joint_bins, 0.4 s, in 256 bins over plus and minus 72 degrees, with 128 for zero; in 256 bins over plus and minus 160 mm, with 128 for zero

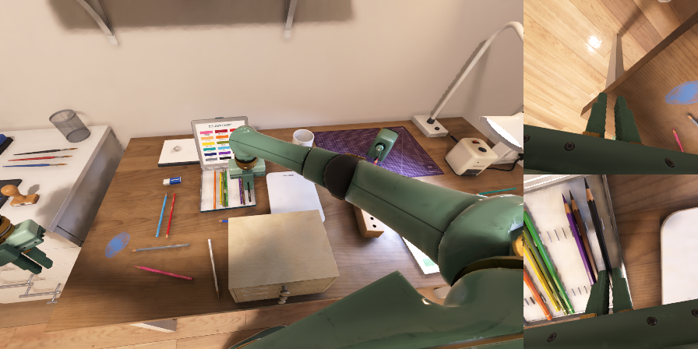R joints 60 13 -62 52 81 -98 77, 567 -155 29, 0 0 -100, -25 -97 0, 6. L joints 68 46 -76 56 116 -104 54, 498 420 71, -24 -6 -97, 24 -97 0, 12. Torso joints 344. Base. Head -22 50. Camera 136 -29 625, 59 -24 -77, -38 -93 0

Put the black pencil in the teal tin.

128 127 128 125 127 130 125 50 128 128 128 128 128 128 128 29 128 128 128 128 128 128
